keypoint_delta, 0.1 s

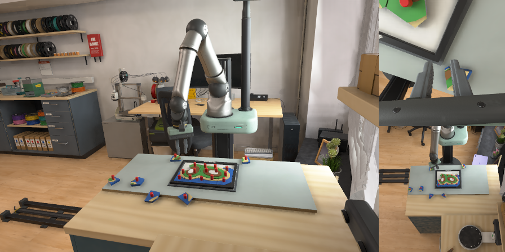R -64 466 1045, 0 100 0, -97 0 -24, 24. Base. Camera 544, -2 31 95, 100 6 0

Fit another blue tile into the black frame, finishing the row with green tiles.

R473500535501500489498500510 B500500500
